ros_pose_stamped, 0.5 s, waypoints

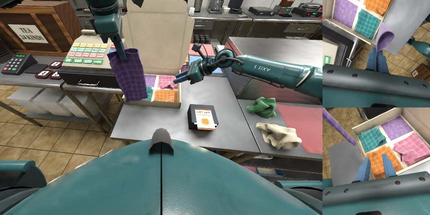R 536 -77 171, 28 73 -62, 94 -35 0, 30. L 475 133 316, 15 -3 -99, -98 -15 -14, 3. Base. Head 0 52. Camera 104 0 497, 62 0 -79, 0 -100 0
right_pose: {position: {x: 0.5364, y: -0.0772, z: 0.1706}, orientation: {x: -0.740, y: -0.513, z: -0.358, w: 0.247}}
right_gripper: {position: 0.0300}
left_pose: {position: {x: 0.4747, y: 0.1326, z: 0.3163}, orientation: {x: -0.756, y: 0.650, z: -0.067, w: 0.037}}
left_gripper: {position: 0.0027}
base: {forward: 0.0000, left: 0.0000, turn_left: 0.000}
head: {pan: 0.001, tilt: 0.908}

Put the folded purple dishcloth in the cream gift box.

right_pose: {position: {x: 0.5364, y: -0.0773, z: 0.1706}, orientation: {x: -0.742, y: -0.515, z: -0.353, w: 0.245}}
left_pose: {position: {x: 0.4942, y: 0.1298, z: 0.3215}, orientation: {x: -0.668, y: 0.737, z: -0.077, w: 0.070}}
left_gripper: {position: 0.0000}
base: {forward: -0.0005, left: 0.0000, turn_left: 0.000}
head: {pan: -0.002, tilt: 0.906}
